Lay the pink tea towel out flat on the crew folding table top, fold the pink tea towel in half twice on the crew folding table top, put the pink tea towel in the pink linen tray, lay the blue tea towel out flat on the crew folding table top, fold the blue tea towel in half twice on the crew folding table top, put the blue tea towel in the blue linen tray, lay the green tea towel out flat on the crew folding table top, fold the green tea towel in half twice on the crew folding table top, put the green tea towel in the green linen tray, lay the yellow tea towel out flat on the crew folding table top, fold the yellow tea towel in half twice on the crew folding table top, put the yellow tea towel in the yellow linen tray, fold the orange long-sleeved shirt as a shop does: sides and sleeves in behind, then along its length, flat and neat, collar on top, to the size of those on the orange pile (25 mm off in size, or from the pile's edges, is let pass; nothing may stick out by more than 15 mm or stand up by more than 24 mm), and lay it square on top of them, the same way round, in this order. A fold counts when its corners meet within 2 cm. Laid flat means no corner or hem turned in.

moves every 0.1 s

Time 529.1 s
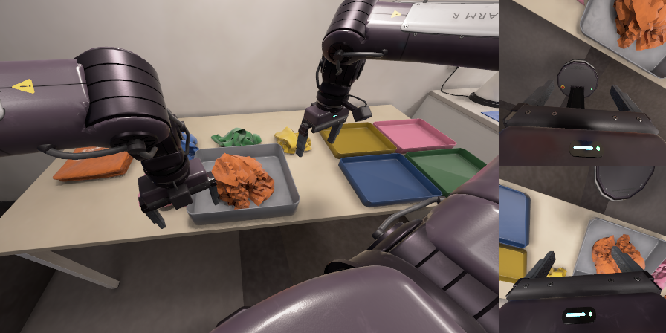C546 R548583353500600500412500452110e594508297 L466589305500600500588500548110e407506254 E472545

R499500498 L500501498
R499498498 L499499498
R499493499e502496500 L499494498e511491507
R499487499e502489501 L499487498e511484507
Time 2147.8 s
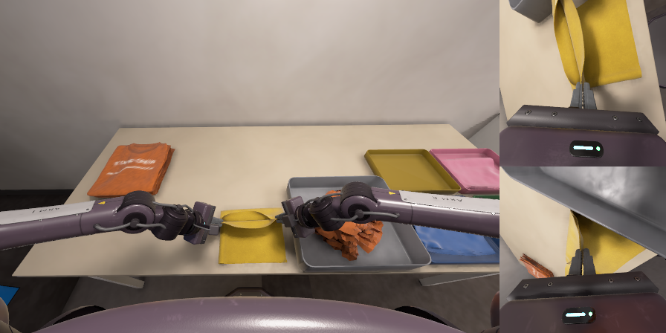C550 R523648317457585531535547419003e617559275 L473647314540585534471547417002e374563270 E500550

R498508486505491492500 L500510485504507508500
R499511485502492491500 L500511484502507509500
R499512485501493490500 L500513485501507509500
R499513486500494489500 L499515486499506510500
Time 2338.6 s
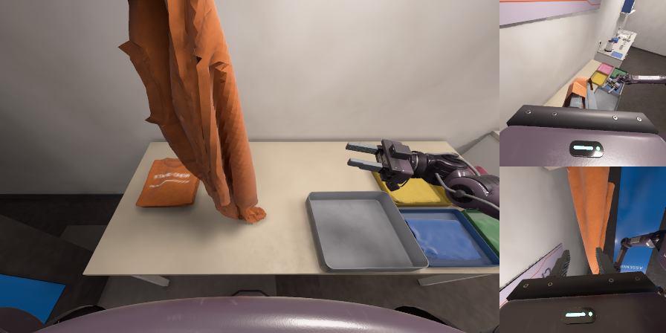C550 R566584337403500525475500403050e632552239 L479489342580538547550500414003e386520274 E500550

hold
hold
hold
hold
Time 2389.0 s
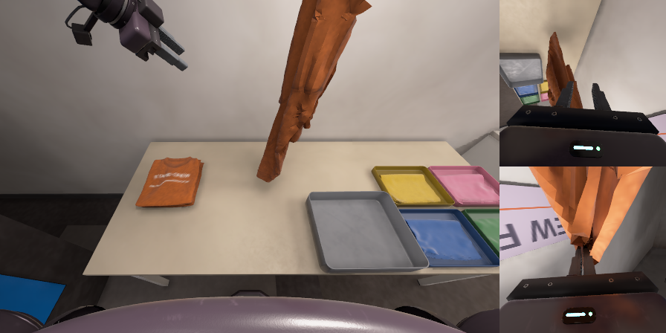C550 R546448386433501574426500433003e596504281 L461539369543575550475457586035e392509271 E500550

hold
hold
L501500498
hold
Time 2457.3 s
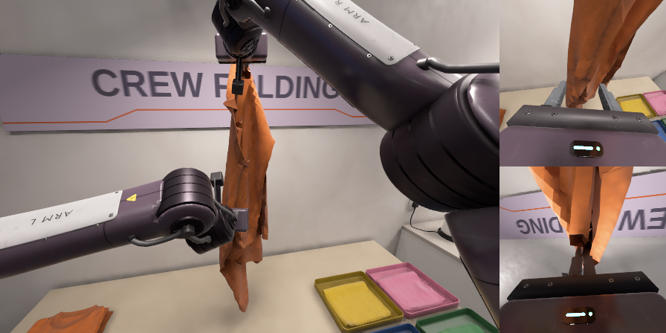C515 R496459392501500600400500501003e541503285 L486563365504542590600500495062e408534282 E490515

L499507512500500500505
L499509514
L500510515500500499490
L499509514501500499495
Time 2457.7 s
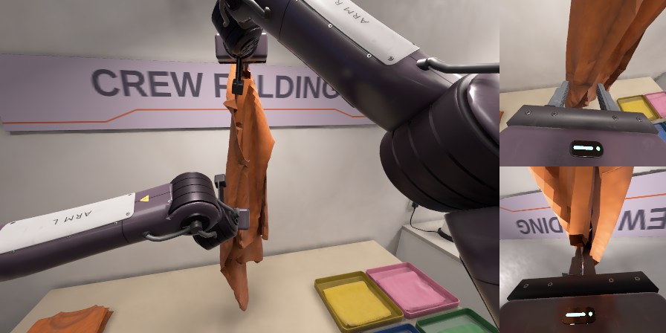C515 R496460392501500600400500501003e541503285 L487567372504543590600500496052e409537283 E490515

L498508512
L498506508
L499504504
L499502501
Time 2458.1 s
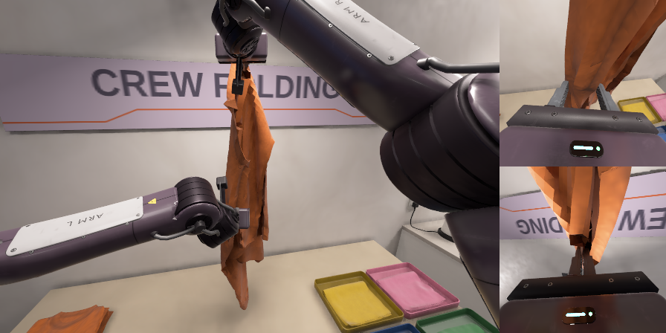C515 R496459392501500600400500501003e541503285 L487570377504542591600499496054e410538284 E490515

hold
hold
hold
hold
hold
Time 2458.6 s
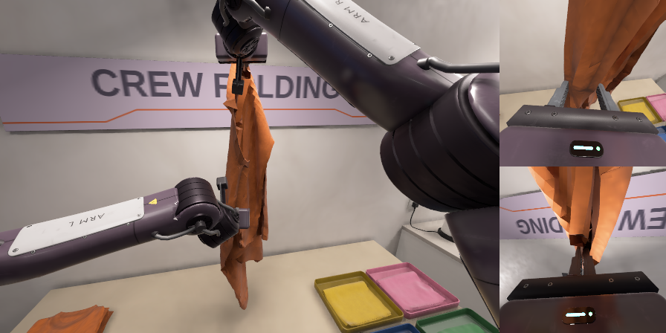C515 R496459392501500600400500501003e541503285 L487570377504542591600499496054e410539285 E490515

hold
hold
hold
hold
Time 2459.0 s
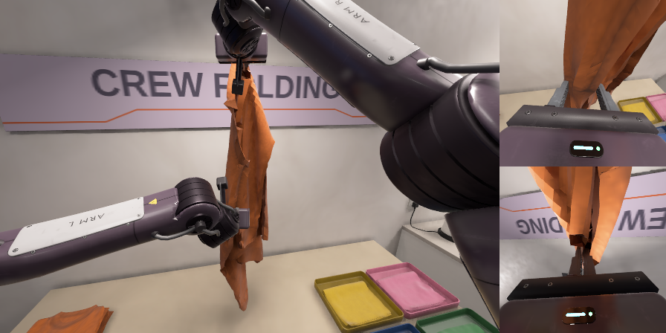C515 R496459392501500600400500501003e541503285 L487570377504542591600499496054e410539285 E490515

hold
hold
hold
L498500498500500500493
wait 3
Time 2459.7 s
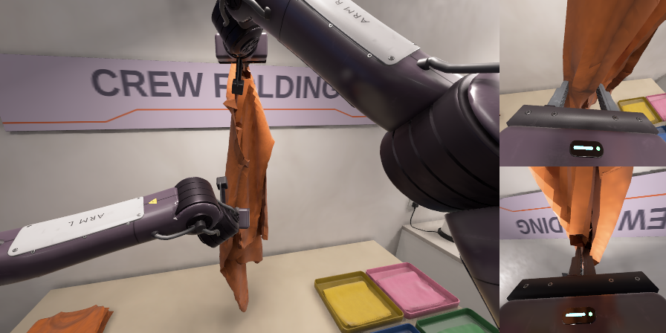C515 R496459392501500600400500501003e541503285 L487570377504542591600499496054e410539285 E490515

hold
hold
L499501498500500500493
hold
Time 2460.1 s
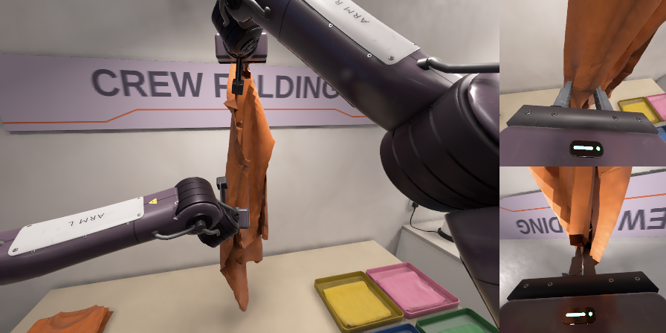C515 R496459392501500600400500501003e541503285 L487570377504542591600499496041e410539285 E490515

hold
hold
L498500498500500500493
hold
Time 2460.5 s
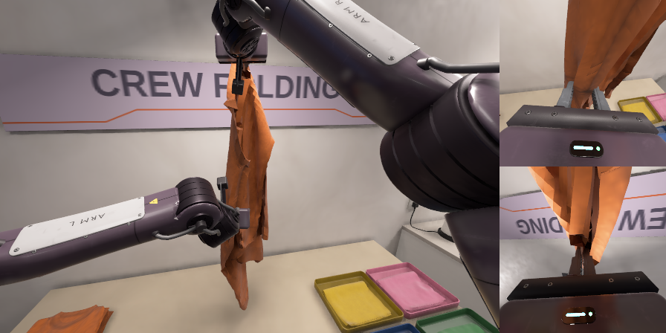C515 R496459392501500600400500501003e541503285 L487570377504542590600500496033e410539285 E490515

L499500498
Le514495504
hold
hold
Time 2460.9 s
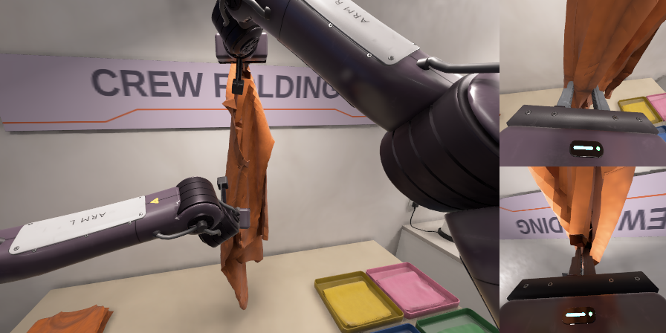C515 R496459392501500600400500501003e541503285 L487570377504542590600500496033e411538284 E490515

L498500498500500500493
hold
hold
L498500498500500500504
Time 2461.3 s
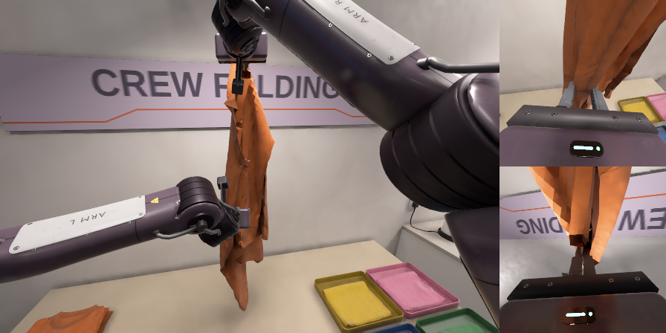C515 R496459392501500600400500501003e541503285 L487570377504543590600500496029e411537284 E490515

hold
hold
L499501498501500500493
hold
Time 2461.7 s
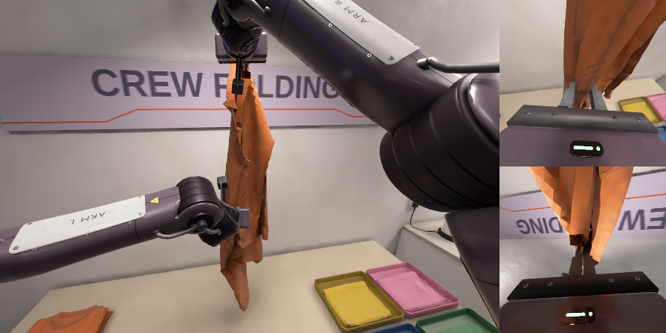C515 R496459392501500600400500501003e541503285 L487570377504542591600500496027e411537284 E490515

hold
hold
hold
hold
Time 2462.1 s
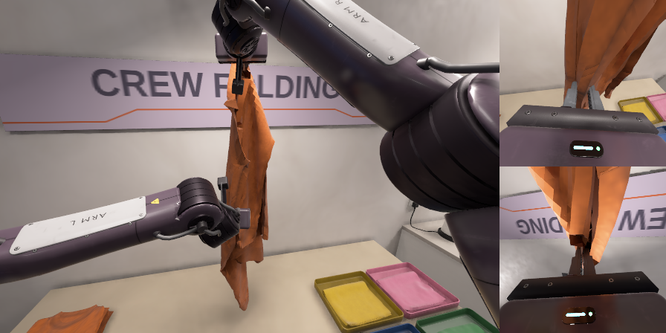C515 R496459392501500600400500501003e541503285 L487570377504542591600500496019e411538284 E490515

L498500498500500500494
L498501498
hold
hold
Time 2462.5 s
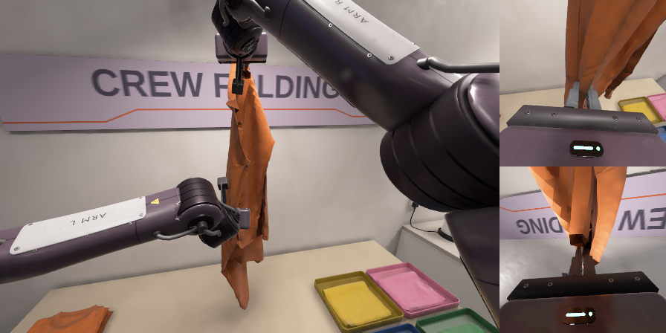C515 R496459392501500600400500501003e541503285 L487570377504542591600500496013e411538284 E490515

L499501498500500499495
hold
L499500499
hold
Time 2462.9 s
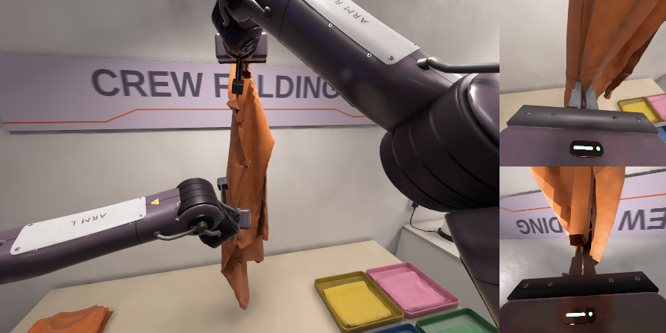C515 R496459392501500600400500501003e541503285 L487570377504542591600499496006e411538285 E490515

hold
L498500498500501500495
hold
hold
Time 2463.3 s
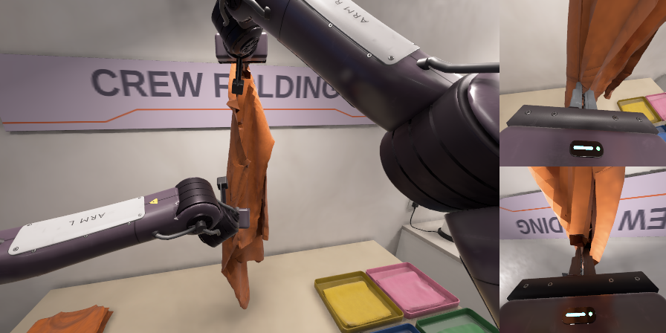C515 R496459392501500600400500501003e541503285 L487570378505542590600499495003e410538284 E490515

L498501498
hold
hold
hold
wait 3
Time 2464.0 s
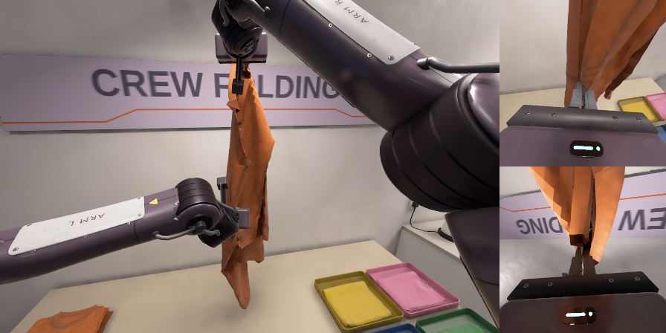C515 R496459392501500600400500501003e541503285 L487570378505542590600499495003e410538284 E490515

hold
hold
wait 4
R499501499500500498500 L497501496500500501500
R501504501500499496500 L496502494499500502500
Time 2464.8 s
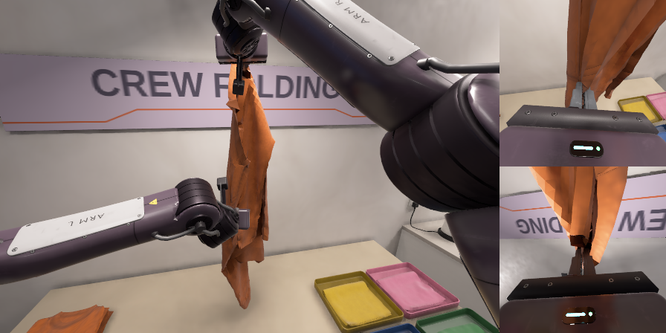C515 R497460392501500600400502501003e541503285 L487570377505543590600500495003e410538284 E490515

R505508504499497494500 L494502492497500502500
R508511506498496491500 L492503489496501503500
R509512507498495489500 L491503487495502504500
R508513507498494488500 L490503486495502504500
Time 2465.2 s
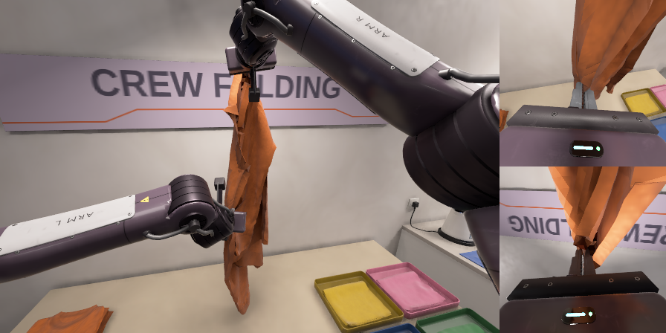C515 R500464395496503600401514495003e549504287 L484571373504548588600504493003e408537283 E490515

R508513506498494488500 L490504486495501504500
R508513506498495488500 L490504486495501504500
R508514507498495488500 L490503486495502504500
R508514508498495488500 L490503486495502505500
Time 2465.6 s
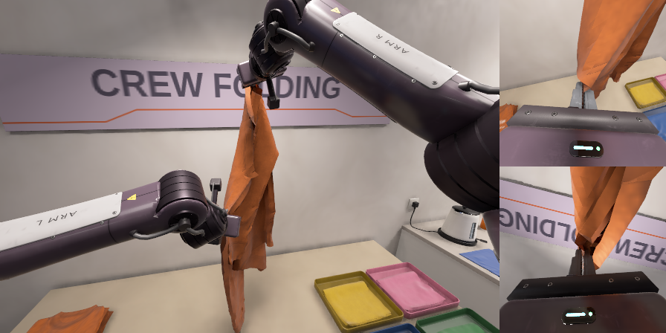C515 R504470399488508599406531486003e556505289 L480573368503555584599510490003e406536282 E490515

R508514507498495488500 L490503486495502505500e511488500
R508514507498494488500 L491504486495501504500e511485499
R508514506498494488500 L491503487495501504500e511486500
R509515506498495488500 L491502487495502504500e511487500
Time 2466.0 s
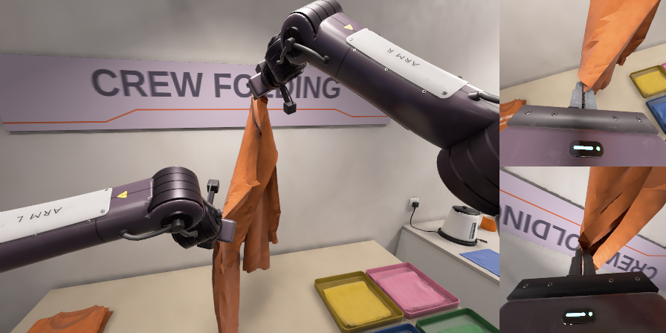C515 R509478404482515597416549476003e561507290 L477574362501562579598516486003e404532279 E490515

R508516506497495488500 L491502488495502504500e512487499
R508516505497495488500 L491502488495502504500e514487500
R508516505498495488500 L492501487495502505500e515486500
R509516506498495488500 L493500487495502505500e515485500
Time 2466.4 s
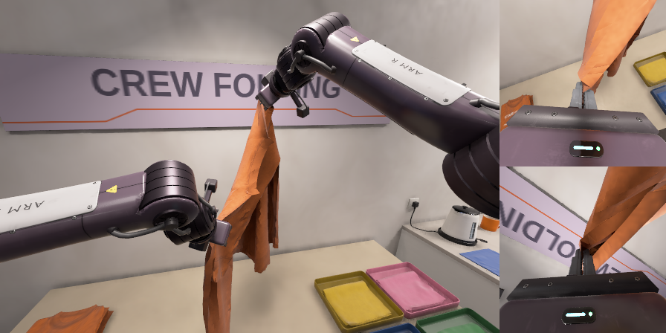C515 R513485407478523595429562468003e564508291 L474574358499568574596521482003e404527276 E490515

R510517506498495488500 L494500487495502504500e515486501
R510518506498494488500 L493500488495501504500e515486500
R509518506498494488500 L492500488495501505500e516487500
R509518506498495488500 L492500487495502505500e516487500
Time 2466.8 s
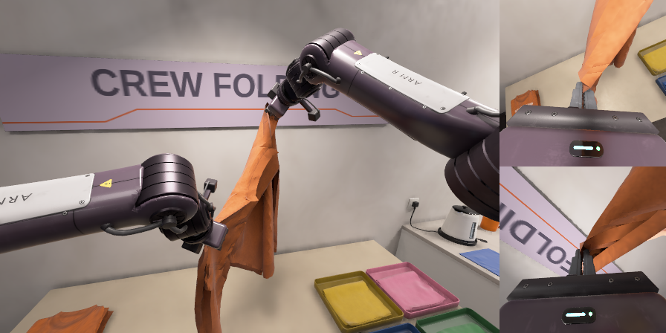C515 R517492411475530592442572461003e566510292 L472574354496572569594525478003e404523273 E490515

R508518506498495488500 L492500487495502504500e515486499
R508518506498495488500 L492500488495502504500e516487499
R508518505498495488500 L492500488495502504500e517487500
R508519504498495488500 L493499488495501504500e518486500
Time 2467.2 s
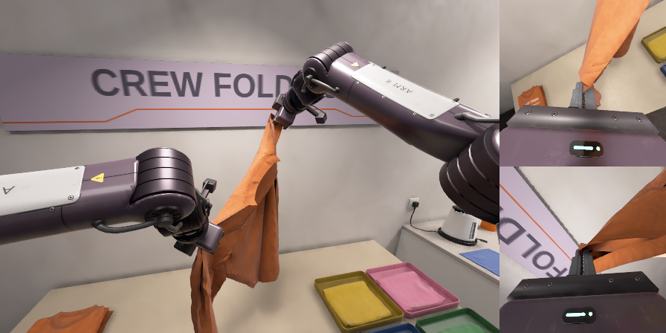C515 R522501414474539588462580454003e566511293 L469574348494578563592530473003e405518270 E490515

R508520504498495488500 L494498488495501505500e519486500
R508521504498495488500 L495497489495502505500e520487500
R507521504498495488500 L494496490495502504500e520487499
R506521504497495488500 L493497490495501504500e520487499
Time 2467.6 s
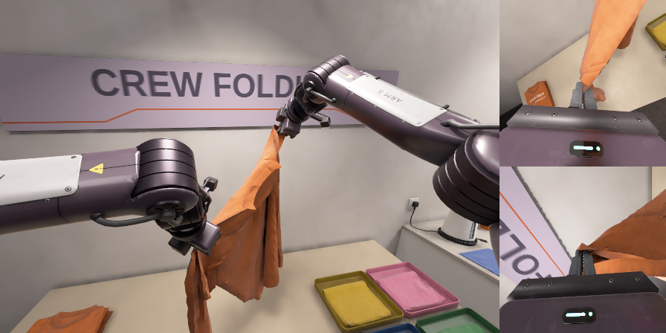C515 R526511417475547585481584448003e565512294 L467572345490582557589533468003e407513267 E490515

R506521504497495488500 L494497489495502504500e521487500
R506522503498495488500 L494497489495502505500e522487500
R508523504498495488500 L494497489495502505500e523487499
R509522504498495488500 L495497488495501504500e523487499
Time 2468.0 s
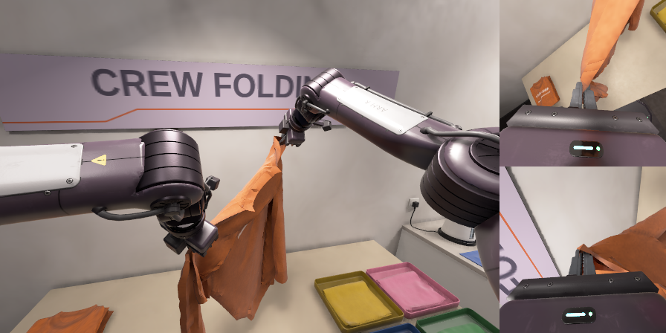C515 R530520420477555581500583444003e562513296 L466571341486585551585537463003e410509264 E490515

R508521503498495488500 L495497489495501504500e523488499
R508521503498495488500 L494498489494502505500e524488500
R507523503498495488500 L493497490494502505500e525489500
R506524502498495487500 L494495491495501505500e526489499
